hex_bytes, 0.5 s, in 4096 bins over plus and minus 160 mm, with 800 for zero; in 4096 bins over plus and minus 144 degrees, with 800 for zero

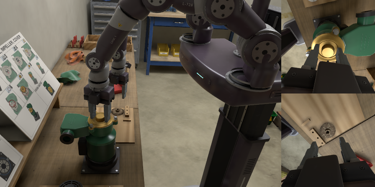R -79 619 1043, 0 100 0, -94 0 35, 60. L -116 515 703, 1 100 0, -95 1 31, 47. Base. Camera 732, 3 50 86, 100 -6 0

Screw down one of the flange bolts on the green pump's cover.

8008008008008008005CD7F680878A8028007AB825800800800
